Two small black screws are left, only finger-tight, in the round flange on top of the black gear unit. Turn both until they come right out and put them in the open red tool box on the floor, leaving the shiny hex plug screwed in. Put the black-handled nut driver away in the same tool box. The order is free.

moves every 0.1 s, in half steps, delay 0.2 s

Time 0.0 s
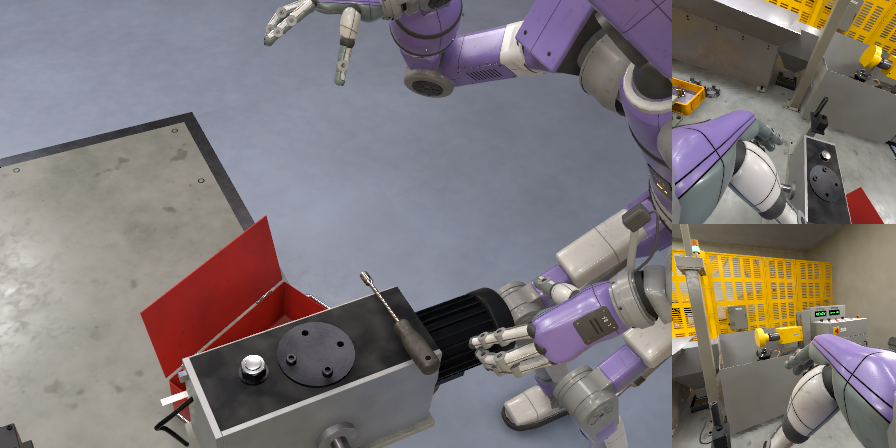C544 R492674518453567442412463528096t515488623i521606624m504606625r487607622e549716577 L556692414458566562569479569096t515512623i521394624m504394625r487393622e649703378

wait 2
Ri501500500r500489501
Ri502500500m501500500r500458494
Ri502500500m502500500r502437467
Rm502500500r503449447
Rr502478457
Rr501496479
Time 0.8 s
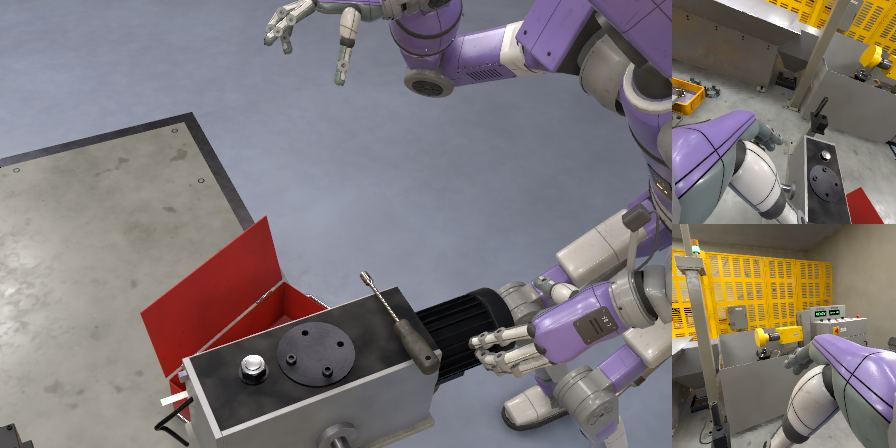C544 R492674518453567442412463528096t515488623i523605624m505606625r488550603e549716577 L556692414458566562569479569096t515512623i521394624m504394625r487393622e649703378

Rr500499493
Ri501498501r500500495
R500510485508498500500t500506501i500491501m500494500
R501526461523494500500t500511501i500486501m500488500
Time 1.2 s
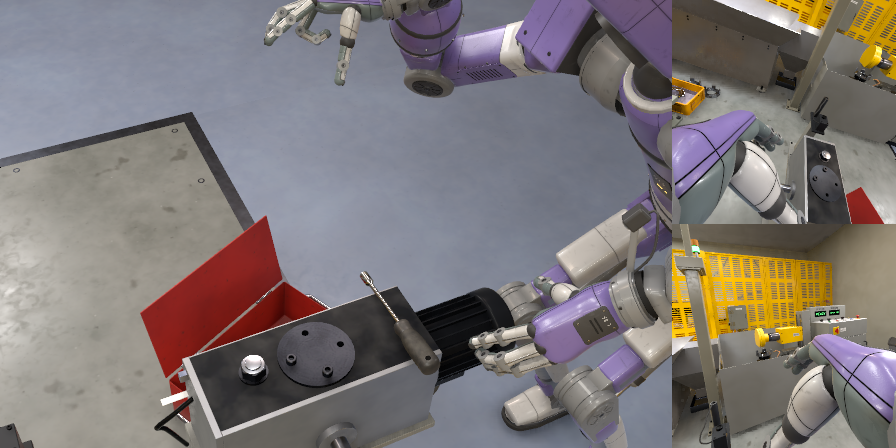C544 R492674518453567442412463528096t515488623i523606624m506606625r490539569e549716577 L556692414458566562569479569096t515512623i521394624m504394625r487393622e649703378

R500538442535492500500t500511501i500488500m500488500
R500540437537492501500t500512500i500490500m500488500
R504542437535492500500t500513500i500489500m500488500
R507544433538492499500t500512500i500489500m500488500
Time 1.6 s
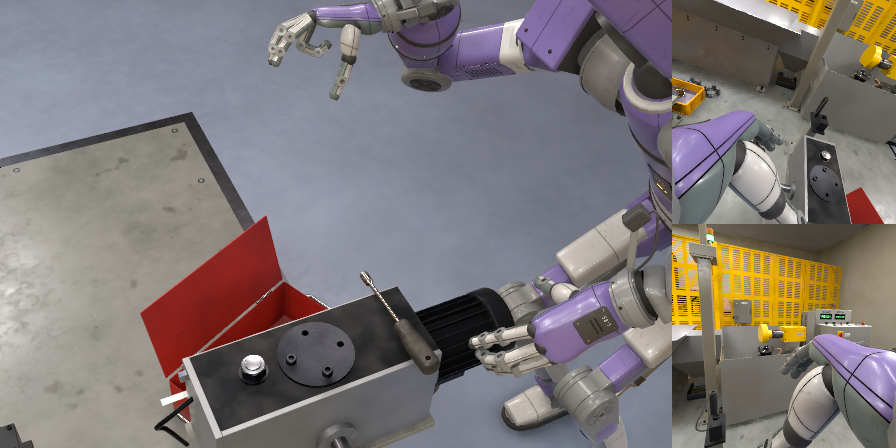C544 R492680510455576453411458518078t515499624i523591625m506594625r490540566e544711576 L556692414458566562569479569096t515512623i521394624m504394625r487393622e649703378

R514550431538492499500t500511500i500495500m500489500
R524554432535492500500t500509500i500497500m500496500r500500499
R535562429535492500500t500501500i500498500m500498500r500501500
R544566428535492500500t500499500i500499500m500499500r500500501
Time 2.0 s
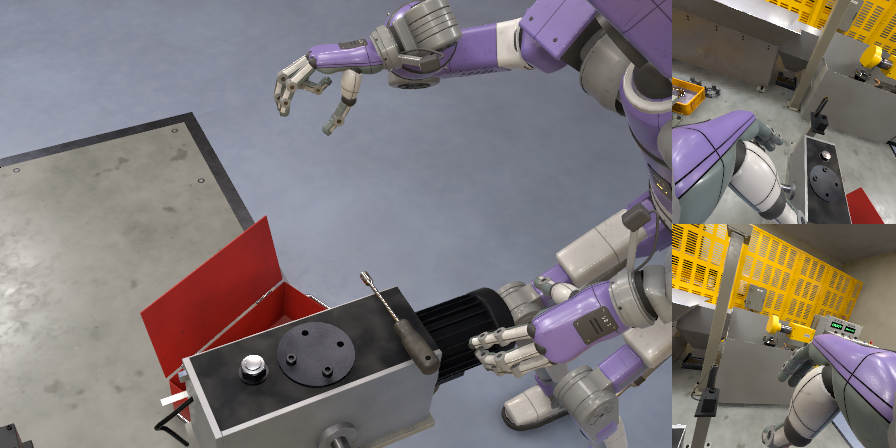C544 R494690497458586472410456501052t515513624i523580626m506580625r490540566e536710565 L556692414458566562569479569096t515512623i521394624m504394625r487393622e649703378

R543558440529492500500t501510499i500494499m500493499r500500499
R536544456521494500500t500502500i500498500m500498500r500499500
R528534469515496498500t500507499i500495499m500496499r500500499e489496472
R528530469513496498500t499496500i500502500m500502500r500500501e472458488
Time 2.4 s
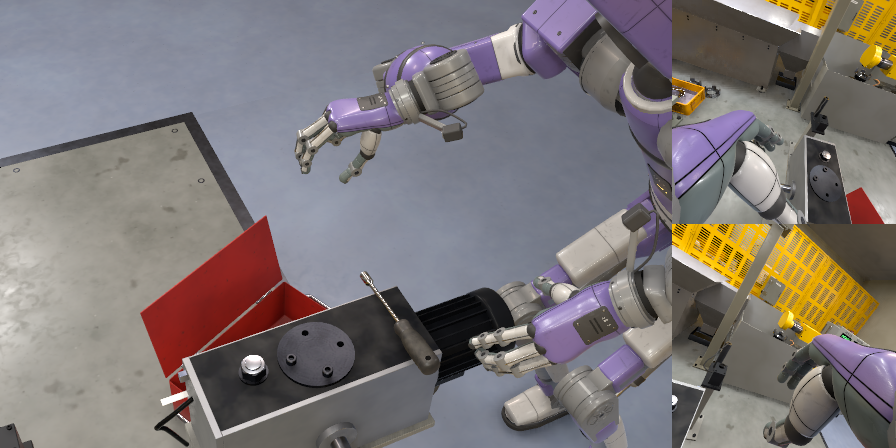C544 R502703484458590491411457487042t516519624i523576625m506576625r490540566e534713553 L556692414458566562569479569096t515512623i521394624m504394625r487393622e649703378

R529530467513496500500e450404500
R532534468513496500500e441368495
R533538472513498498500e450368473
R534540470516498496500e463384449
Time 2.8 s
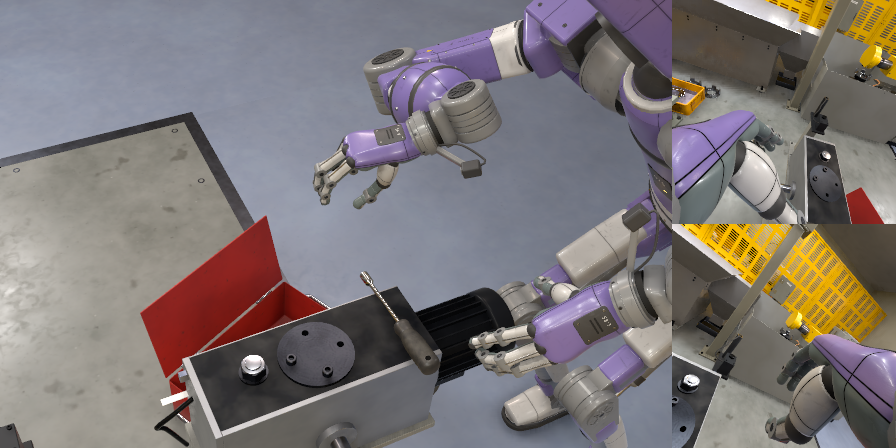C544 R508709477457591499411458480044t515517624i523577625m506577625r490540566e525696550 L556692414458566562569479569096t515512623i521394624m504394625r487393622e649703378

R542546462518496497500e476398420
R556558452522494496500e488408386
R563566448523494499500e503426363
R563568448525496499500e518458359
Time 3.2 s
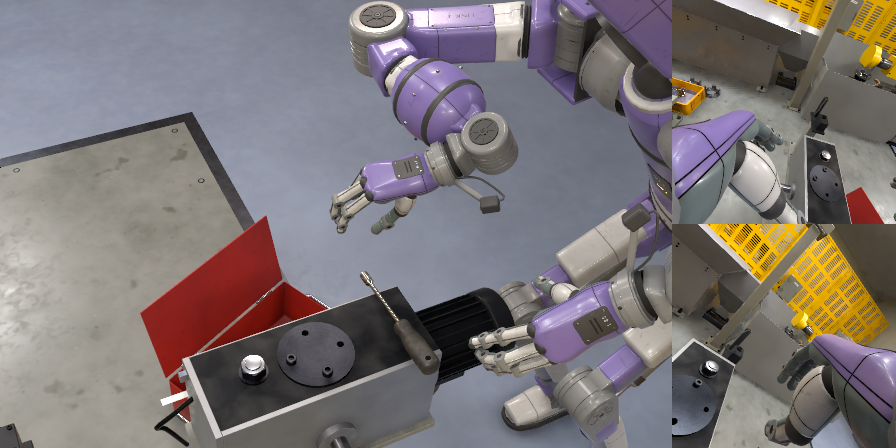C544 R516719471458590508412461474045t515517624i523577625m506577625r490540566e519674534 L556692414458566562569479569096t515512623i521394624m504394625r487393622e649703378

R561562449523496499500e530486371
R555556454521496498500e533504393
R550550458517496499500e534514414
R542542464515496498500e532516432
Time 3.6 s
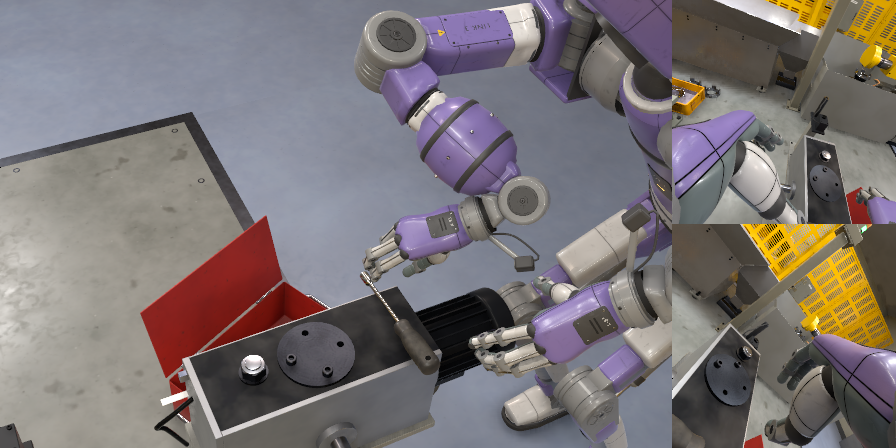C544 R529732460458588522413467465046t515517624i523577625m506577625r490540566e525670507 L556692414458566562569479569096t515512623i521394624m504394625r487393622e649703378

R530530475511496499500e524514455
R514514487
hold
hold
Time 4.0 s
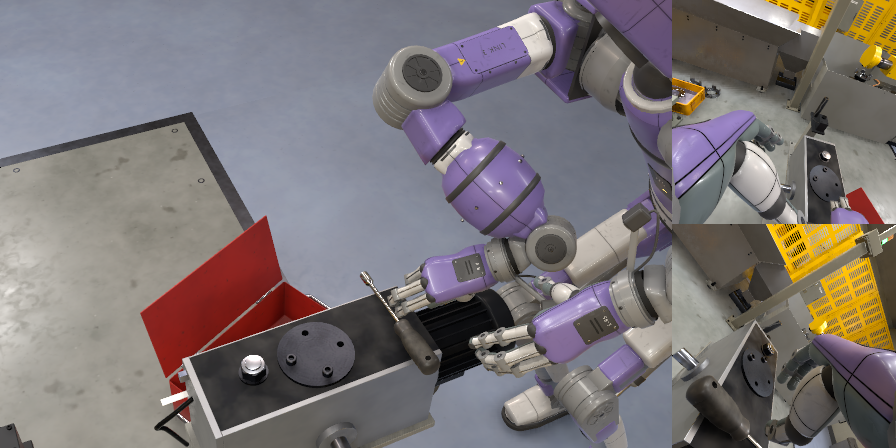C544 R537740454457585530413471459046t515517624i523577625m506577625r490540566e530672496 L557692414458566562569479569096t515512623i521394624m504394625r487393622e649703378

hold
R500532500500502500500
R499562502
R496572505e509542492
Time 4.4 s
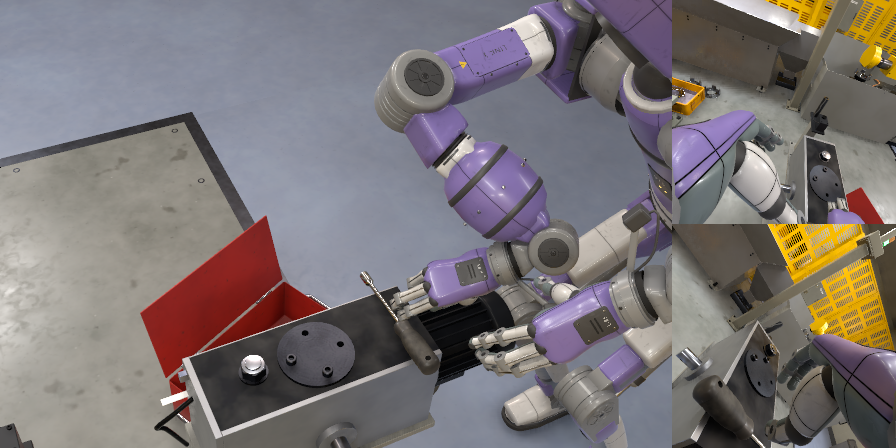C544 R537742454457586529413471460046t515517624i523577625m506577625r490540566e530674496 L557692414458566562569479569096t515512623i521394624m504394625r487393622e649703378

R491558508
R491548508
R491538508
R495522503
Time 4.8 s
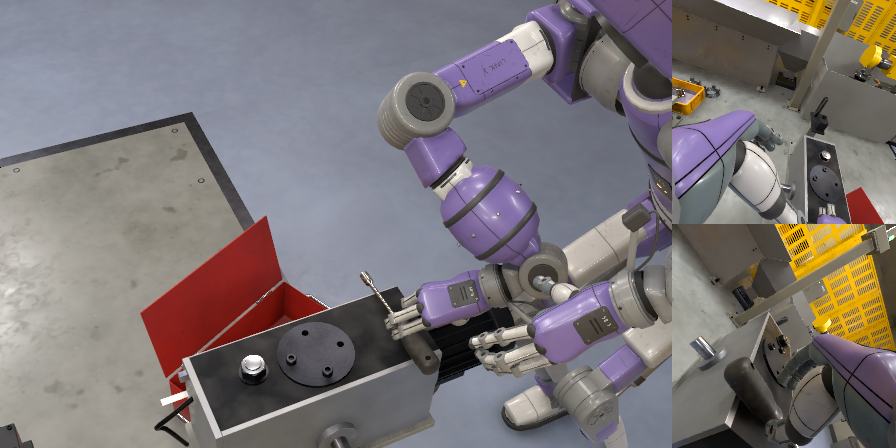C544 R536755456457585530413471460046t515517624i523577625m506577625r490540566e531682496 L556692414458566562569479569096t515512623i521394624m504394625r487393622e649703378

hold
Rt502498501
Rt503498501
Rt503502501i500498500m500498500
Rt503507500i500492500m500492500
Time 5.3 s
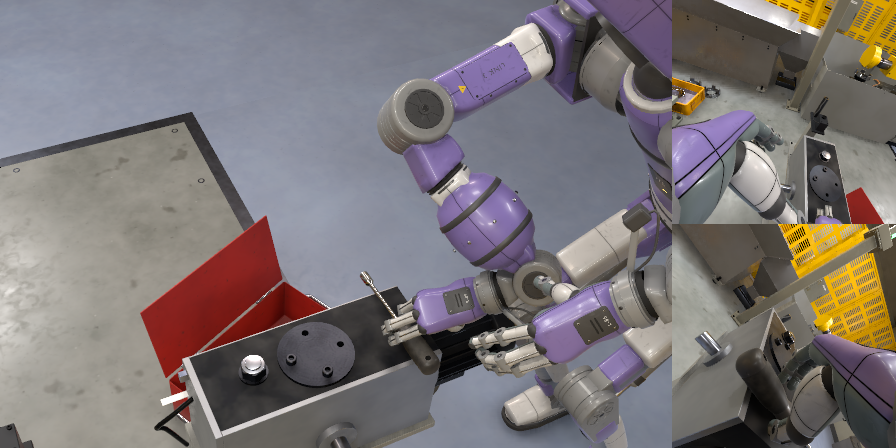C544 R535757456458586530413471460044t512518624i523577625m506577625r490540566e531683496 L557692414458566562569479569096t515512623i521394624m504394625r487393622e649703378

Rt503511500i500489500m500489500
Rt503511500i500489500m500489500
Rt502501500i500499500m500499500
Rt502509498i500497499m500497499r500500498
Rt503520493i499491497m500493496r500500497
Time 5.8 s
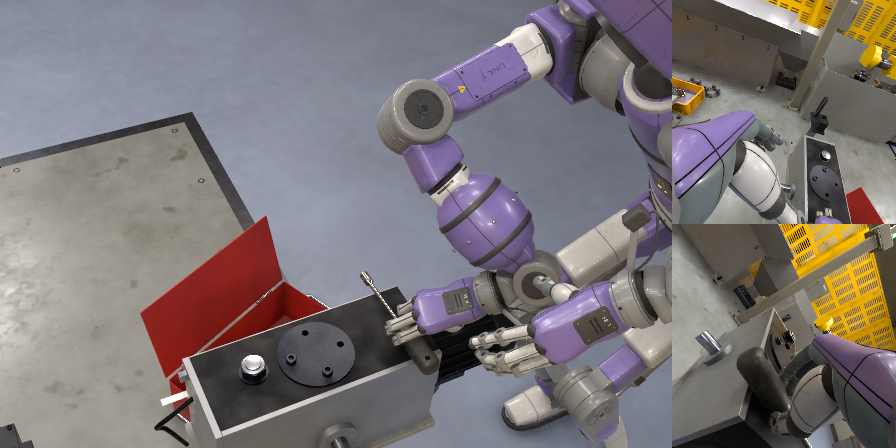C544 R535758456458586530413471460024t514527624i524567625m506566625r490540566e531684496 L556692414458566562569479569096t515512623i521394624m504394625r487393622e649703378

Rt504527490i498486496m500488495
Rt502517494i498490497m500493497r500500497
Rt502516495i499488497m500492498r500500497
Ri499488497
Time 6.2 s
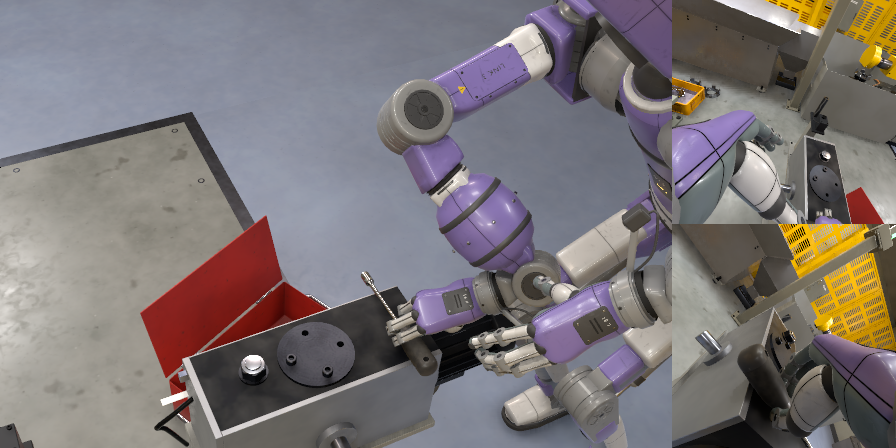C544 R535758456458586530413471460020t515531623i523567625m506565624r490540563e531684496 L556692414458566562569479569096t515512623i521394624m504394625r487393622e649703378

Rr500500497
hold
R500494500t501518494r500501497
R500466500501496498500
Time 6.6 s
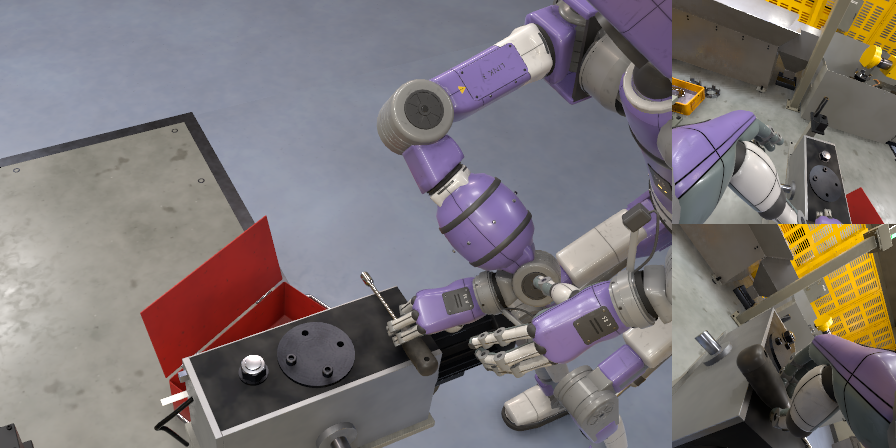C544 R535758456457585530413471460020t515530623i524567625m507565624r490540560e531684496 L556692414458566562569479569096t515512623i521394624m504394625r487393622e649703378

R499434502502492499500e486446511
R496410507506480500500t502519494m499492497r500501498e481420522
R490404512510470501500t503522492i498487496m499492496e480406534
R479428521512466501500t503524491i498486496m499491496r500501499
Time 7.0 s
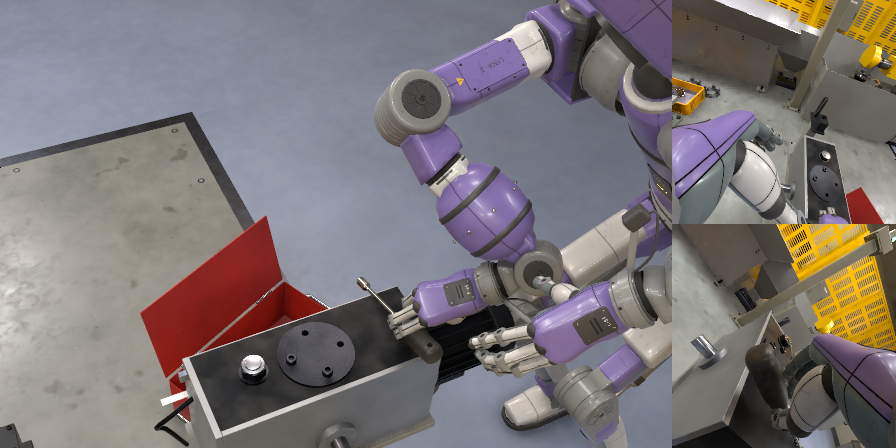C544 R535748456457586529415472456019t514530623i524566625m507563624r490541557e529674499 L556692414458566562569479569096t515512623i521394624m504394625r487393622e649703378

R472458525513464500500t503525490i498485495r500501499
R472480525513462500500t503527490i498483495m500489496
R476492524513462500500t504527490r500501500
R476496524512462501500i498483495
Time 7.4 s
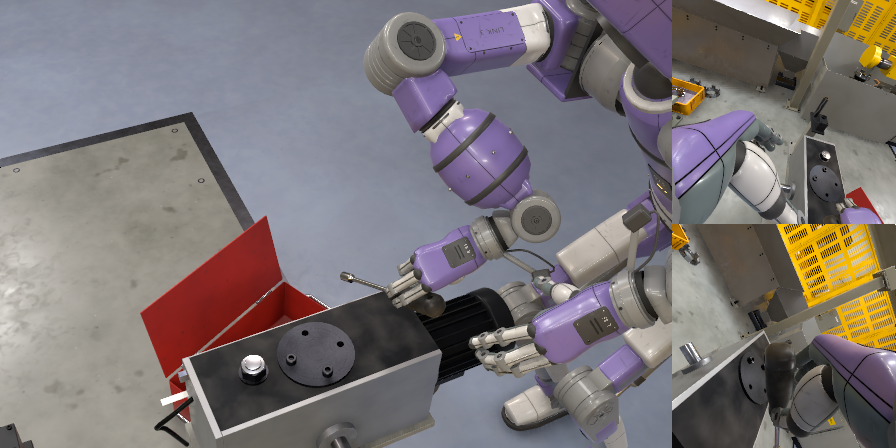C544 R530735460450583524429476434018t514531623i524566625m506563624r490543556e524659510 L556692414458566563569479569096t515512623i521394624m504394625r487393622e649703378

R474498526511462499500e483482585
R471500529511464499500t504524491i497484495e482504603
R465502534513462500500t504523491i497485495m499490495e487518621
R463502533512462501500t504522493m499490496e494518626
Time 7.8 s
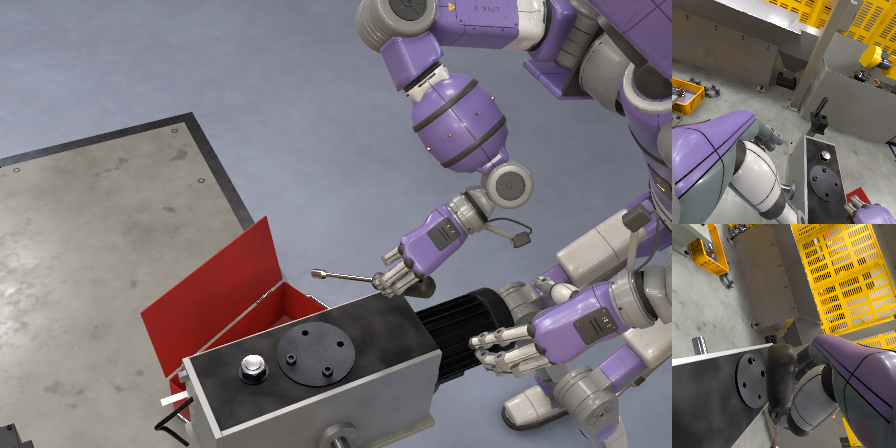C544 R525734465445582516450482415017t513532623i525566625m507563625r490543556e521655527 L556692414458566563569479569096t515512623i521394624m504394625r487393622e649703378

R463502533510462501500t504521493i498486496m499491496e505516624
R463504533511462499500e514518621
R463500533511462499500t504521493m499492497e524516616
R465502535510462501500t504520493i498487496e530518603
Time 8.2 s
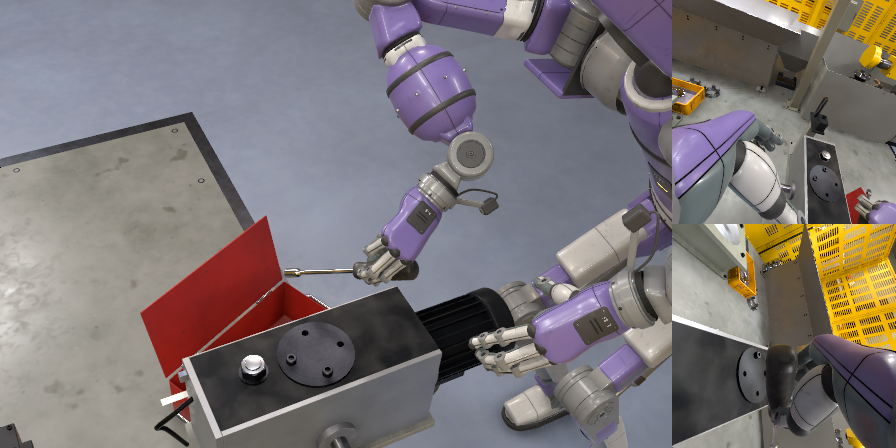C544 R517735471441580507475490404018t513531624i524566625m506562625r490543556e522659552 L556692414458566563569479569096t515512623i521394624m504394625r487393622e649703378

R463504535510462501500m500493497e532512589
R465510535513462500500t503519494e531510572
R465508535513462500500e528498554
R466510538513462500500e523488542
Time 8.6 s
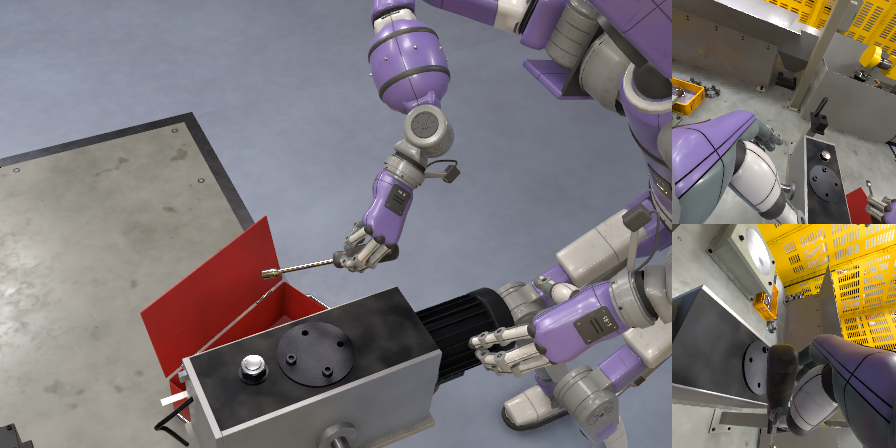C544 R509736478440580497502498400018t514531624i524566625m506562625r490543556e528662571 L556692414458566563569479569096t515512623i521394624m504394625r487393622e649703378

R468512537511462499500e519472522
R475510528508470500500i498488496e509466505
R481508523508476502500m499494497e504468495
R483510522508480500500e502480494
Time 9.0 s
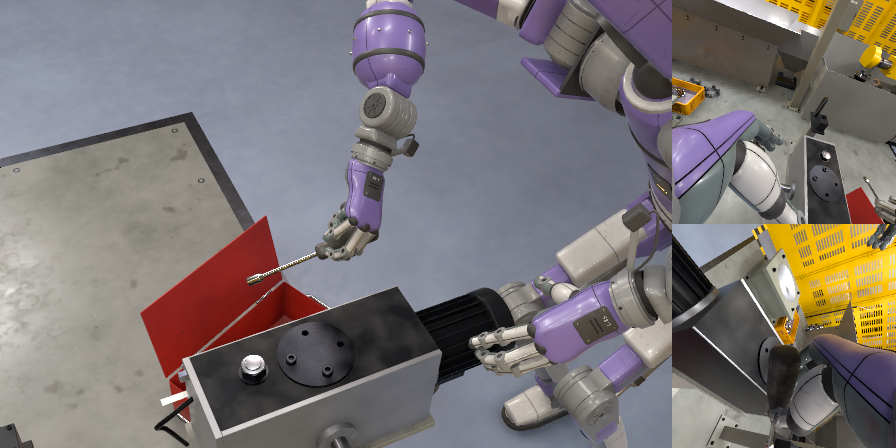C544 R503738485443581488529506404018t514531624i524565625m506562625r490543556e532657576 L556692414458566562569479569096t515512623i521394624m504394625r487393622e649703378

R482508520506482500500e501490496
R484512520506482502500e501502502
R486512521506480502500t503521492e504522514
R486512521506480500500
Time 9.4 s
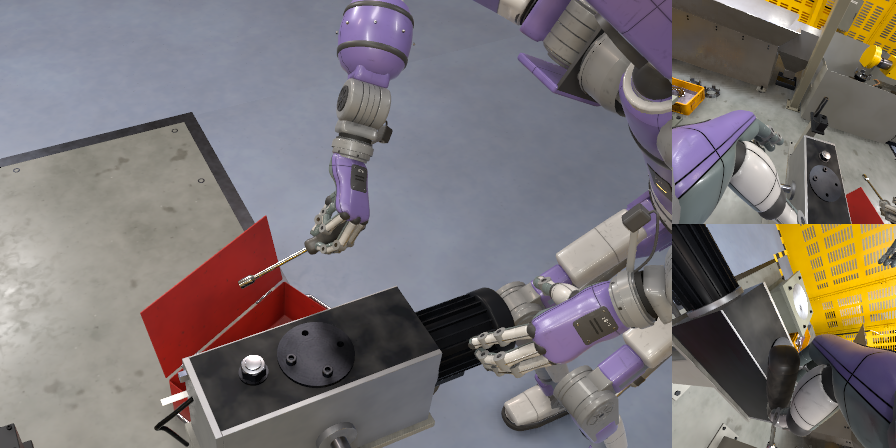C544 R499740490445582484542510410018t514530624i524565625m506562624r490543556e532655576 L556692414458566562569479569096t515512623i521394624m504394625r487393622e649703378

R487516523508478500500
R482524534513476504500t503522493i498486496m500492497e507546519
R476534545520474510500t503523491i498485495m500491496e508544517
R474544553525474514500t503524491i498484495m500490496e502540507
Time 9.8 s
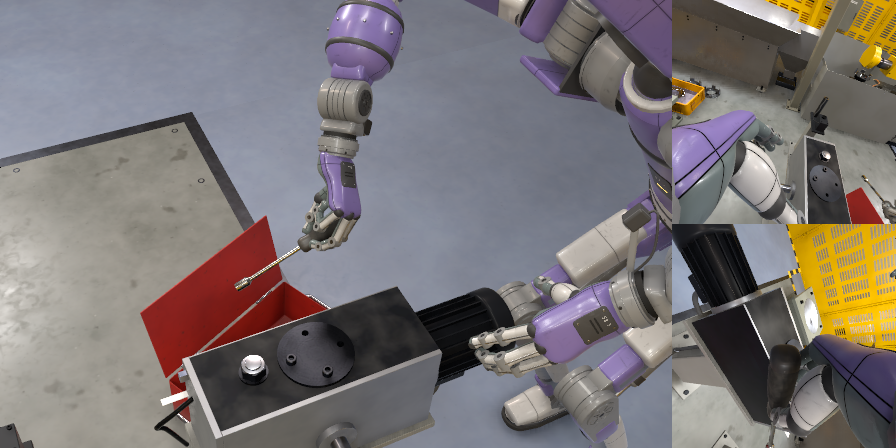C544 R497743493447582480553514416018t514531624i524566625m506562624r490543556e533661579 L556692414458566562569479569096t515512623i521394624m504394625r487393622e649703378

R475550555527474514500e503530505
R481560559527474514500t503523492m500491496e501532502
R483564559527476514500e500528500
R485576564529476515500e499524498
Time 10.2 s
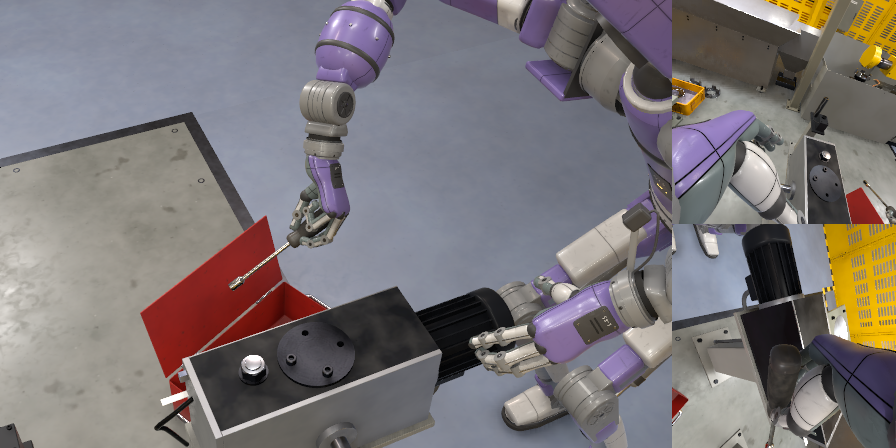C544 R491753505443581484567534434017t514531624i524565625m506562625r490543556e534671582 L556692414458566562569479569096t515512623i521394624m504394625r487393622e649703378

R487578565529476515500t504521493i498486496e496528493
R489578566527476514500m499492497e499530496
R490582568527476514500t504520493i498487496e498530493
R489580567527476514500m500493497e498532491
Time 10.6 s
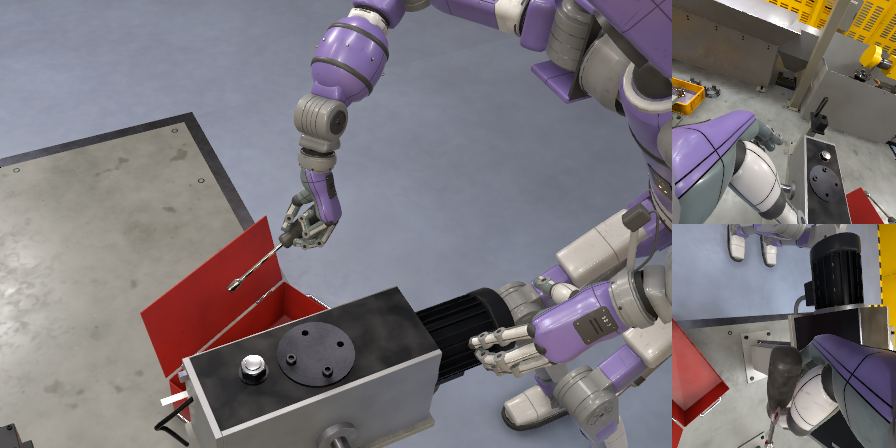C544 R488767517438578489572550452018t513531624i524565625m506562625r490543556e534675581 L556692414458566562569479569096t515512623i521394624m504394625r487393622e649703378

R489580567527476514500i498488496e499536489
R490582568527476514500t503519494
R490580568527474514500
R489580567529474515500e501546484
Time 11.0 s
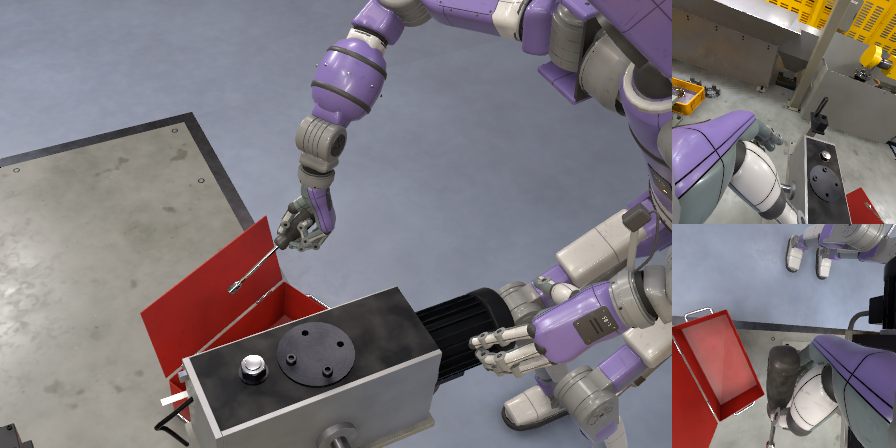C544 R485786534432573492572566480018t514531624i524565625m507562625r490543556e533684579 L556692414458566562569479569096t515512623i521394624m504394625r487393622e649703378

R489578566527476514500
R492576564525478514500
R491570560523480513500
R491560552521482513500
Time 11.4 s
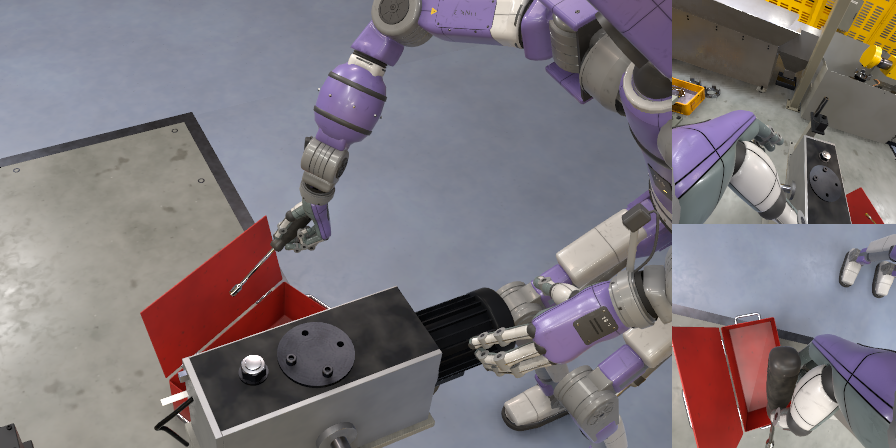C544 R483803548426567493567574507018t513530624i524565625m507562625r490543556e533694574 L556692414458566562569479569096t515512623i521394624m504394625r487393622e649703378

R494550542518486509500
R497528524508492507500
R500510508503498503500t505520494
hold
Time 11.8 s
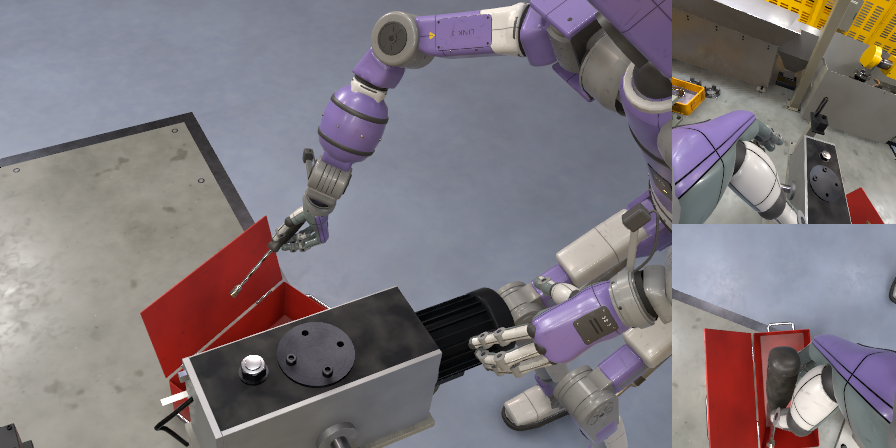C544 R481814557422562492559577526018t513530624i524565625m507562625r490543556e534702570 L556692414458566562569479569096t515512623i521394624m504394625r487393622e649703378

hold
L500502500
R500506500e499506502 L500508500e503502497
R500518500t503519494i498488497m499494498e502520507 L500518500e506506495
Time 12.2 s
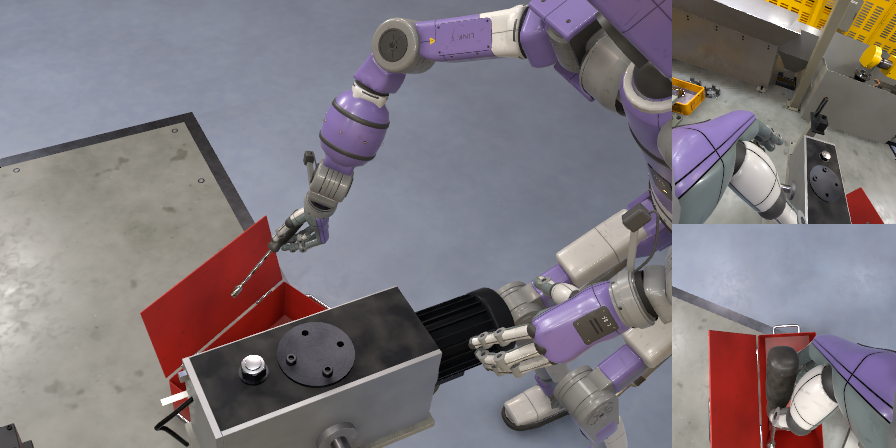C544 R481815558422562493558577526018t514530624i524565625m507562625r490543556e534702570 L556692414458566562569479569096t515512623i521394624m504394625r487393622e649703378

R502530501e503534511 L498530499e506516493
R502538501e504542514 L498538499e504526493
R502546501t504518494e503550511 L498546499e506532493
R500556500500500500500t504517495i498489497m500495498e502558507 L500556500501500498500e510538495
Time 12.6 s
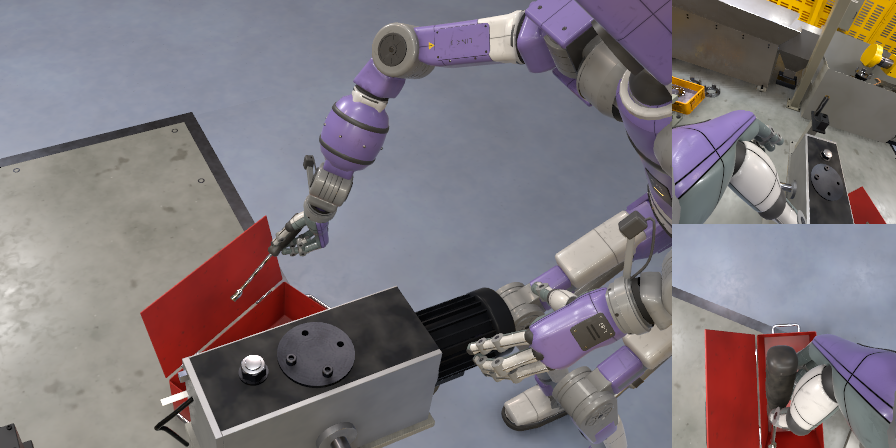C544 R481820558422562493559577526018t514530624i525565626m506562625r490543556e535708571 L556697414458566562569479569096t515512623i521394624m504394625r487393622e650706377

R500552500t504516495e500554508 L500550500e506538493
R499546502e499550510 L500546500e504538495
R499540502500500500500e499544512 L500542500e502536494
R500540500m500496498e499544512 L501542498e506530493
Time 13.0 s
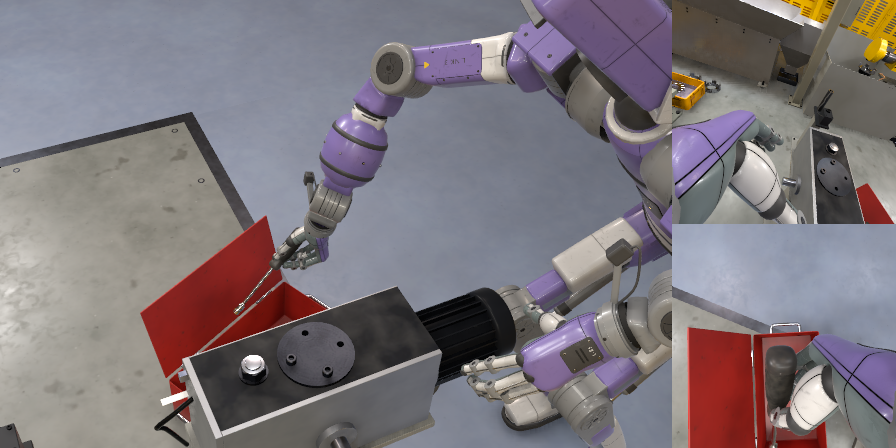C544 R481830558422562493559577526018t514530624i524565626m506562625r490543556e535720573 L556708414458566563569478569096t515512623i521394624m504394625r487393622e652714376

R501540498e499544512 L499542498e509520490
R500538500e499542512 L497542497e510516488
R498538499e497542510 L495546496501500498500e503524490
R498540499e497544510 L493554496503500497500e496536493
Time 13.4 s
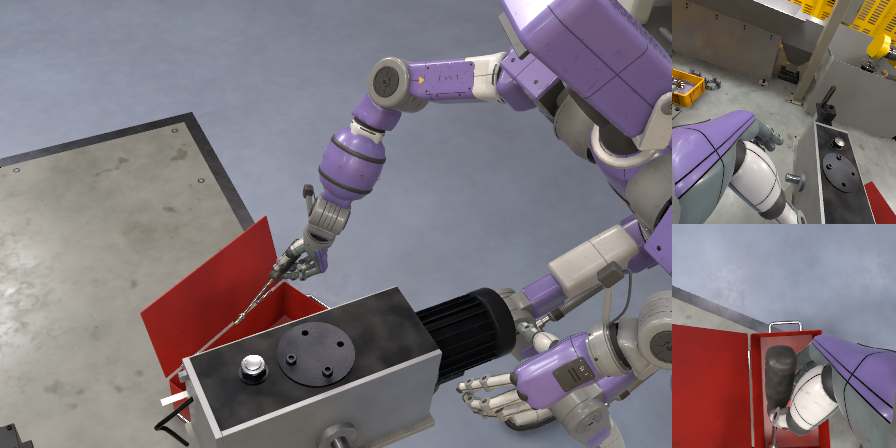C544 R482839558422563493559576526018t514530624i524565626m506562625r490543556e535729575 L556717413459566562569478569096t515512623i521394624m504394625r487393622e653719374

R500542500e499544510 L489558495503500497500e492544493
R500542500e499544510 L489558495503500497500e491548495
R500542500e500544508 L491556495501500496500e489546495
R498540499e500544508 L493554496501500496500e491546495
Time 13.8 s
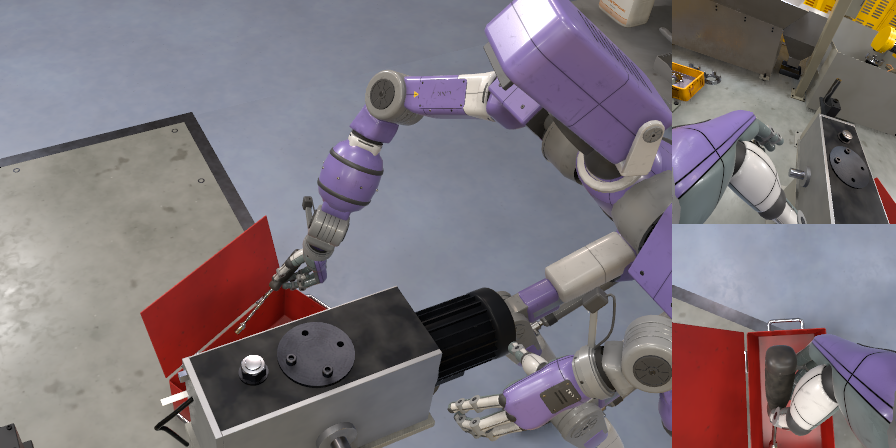C544 R481847558422563493559576526018t514530624i524565626m506562624r490543556e534736577 L554726413460566563568476569096t515512623i521394624m504394625r487393622e652725373

R498538499e500540508 L492548498e491540495
R500538500e500540506 L492546498501500498500e491540495
R500538500e501540504 L493542496501500498500e491536495
R498538499499500502500e501540504 L493538496e493536496
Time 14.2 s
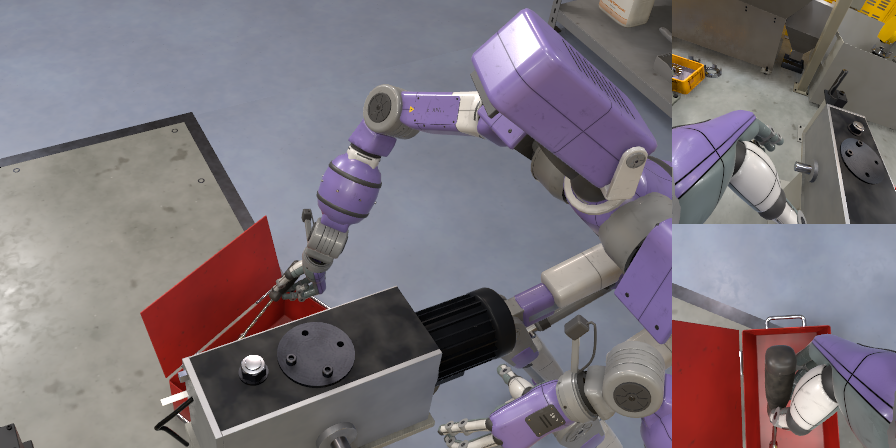C544 R481856558422563493559576526018t514530624i525565626m506562624r490543556e534747578 L552739412461566564568474569096t515512623i521394624m504394625r487393622e650737372

R498538499e501540502 L495532496e493532496
R500538500e504540501 L496526499e493528496
R500530500i497488496e506532502 L496518499e493520496
R500522500e506524502 L498510499e495512496
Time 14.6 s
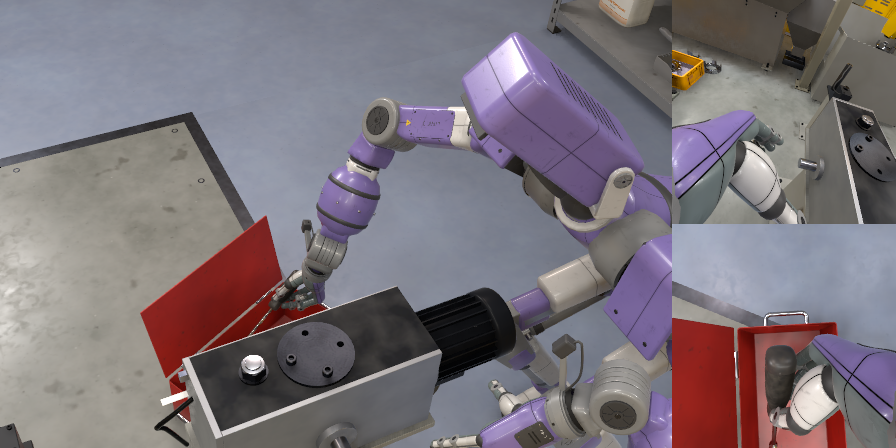C544 R481864558422562493559577526018t514530624i525565626m506562624r490543556e534756579 L551747411462566564568473568096t515512623i521394624m504394625r487393622e649744371

R500512500e506514502
Rt503518494m500495498
Rt503519493i498487496
Rt503520493m500494498
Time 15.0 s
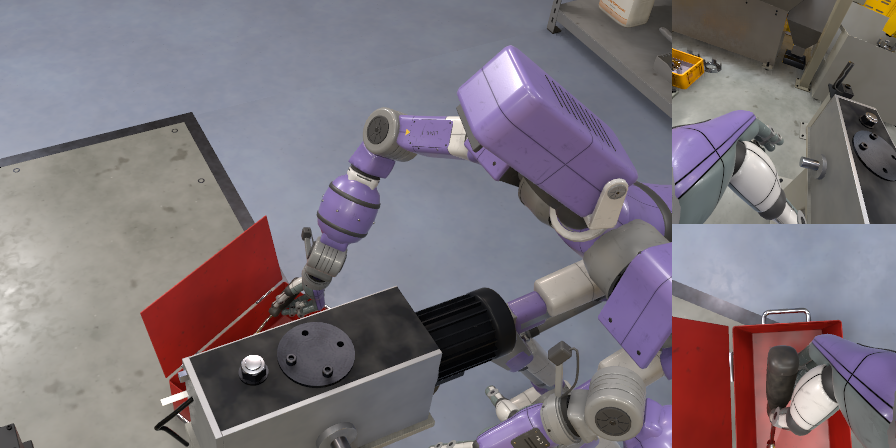C544 R481868558422562493558577526018t515530624i523565625m506562624r490543556e535759579 L551748411462566564568473568096t515512623i521394624m504394625r487393622e648745371

L500502500
R500502500t503520493i498486496
R495524503501498498500
R492548506
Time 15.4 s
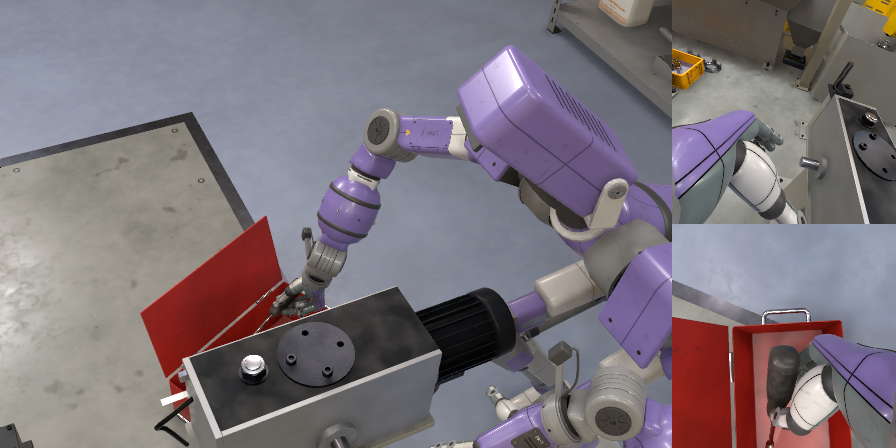C544 R481868558422562493558577526018t514531624i523566625m506562625r490543556e535759579 L551748411462566564568473568096t515512623i521394624m504394625r487393622e648745371

R490566507502498499500
R491572508503498497500
R494568505
R497562503t503519494
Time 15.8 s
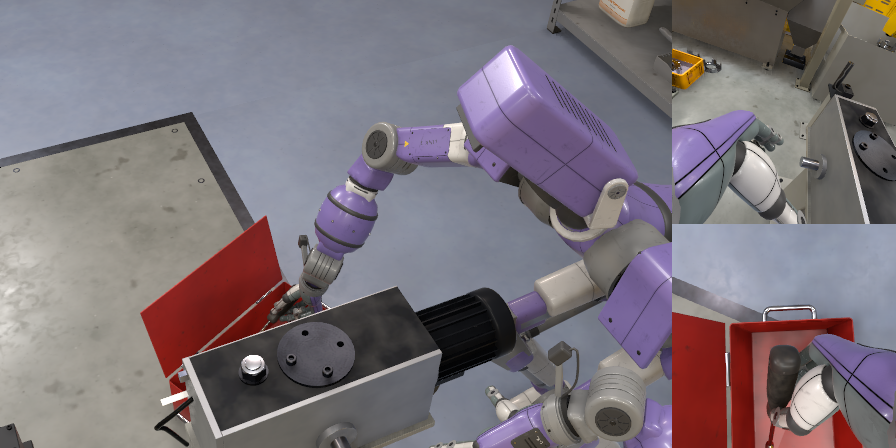C544 R479877559423563492559576527018t514531624i523566626m507562625r490543556e534766573 L551748411462566564568473568096t515512623i521394624m504394625r487393622e648745371

R499552502
R500546500
R498536499
R500526500
